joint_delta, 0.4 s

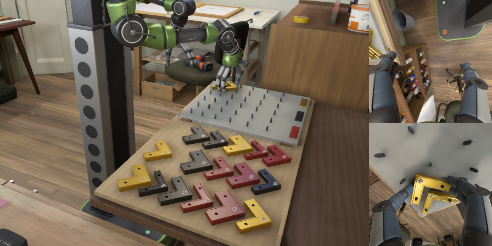R joints -47 4 87 15 -54 157, 388 143 935, 0 0 -100, -42 -91 0, 67, tips 0 -42 145, 12 39 147, -12 44 146. L joints -11 -51 133 1 -106 -3, 136 203 971, 26 -10 -96, -94 22 -27, 126, tips 0 75 145, 12 -74 147, -12 -74 147. Torso joints 816. Base. Camera 713 -1052 1420, -35 81 -48, 91 41 3

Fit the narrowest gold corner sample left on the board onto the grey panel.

R500499509499493501504t500498500i500502500m500502500 B500500500
